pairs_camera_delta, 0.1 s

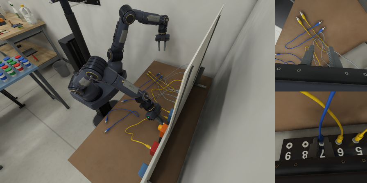R 159 199 825, 59 74 32, 54 -66 52, 13. L 213 -371 1088, 7 84 53, 100 -6 -2, 34. Base. Camera 1652, -6 -65 -76

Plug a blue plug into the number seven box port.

R: position x=+6 y=+3 z=-2 rotation rx=+0.3 ry=-0.4 rz=-0.2 grip=-13 | L: position x=+0 y=+0 z=+0 | base forward=+0 left=+0 turn_left=+0.0
